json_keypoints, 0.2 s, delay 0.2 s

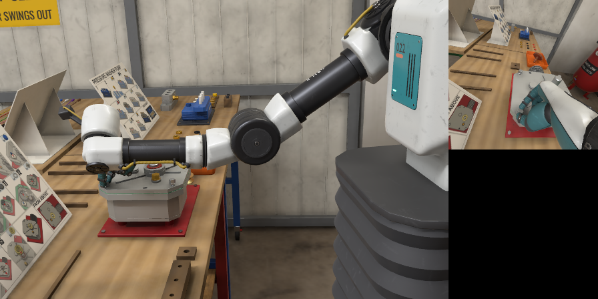R 613 -378 1018, 35 -20 -92, -49 -87 0, 1, tips 14 36 124, 16 58 125, 7 45 63, -10 43 56, -22 42 51. Base. Camera 421 696 1442, -8 -94 -32, -99 10 -4
{"arm": {"points": [571.1, -353.8, 1127.7, 617.9, -368.5, 1017.7, 607.6, -386.8, 1017.7], "thumb": [13.9, 35.5, 123.9], "index": [15.8, 57.9, 125.4], "middle": [6.7, 45.1, 62.9], "ring": [-10.5, 43.1, 55.6], "little": [-21.9, 41.8, 51.2]}, "base": [0.0, 0.0, 0.000]}

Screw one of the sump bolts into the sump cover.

{"arm": {"points": [568.3, -361.5, 1127.7, 617.7, -366.6, 1017.7, 608.6, -390.8, 1017.8], "thumb": [13.9, 31.5, 124.0], "index": [14.9, 61.6, 125.6], "middle": [6.6, 44.6, 63.0], "ring": [-10.2, 42.6, 55.7], "little": [-21.5, 41.7, 51.2]}, "base": [0.1, 0.1, 0.000]}
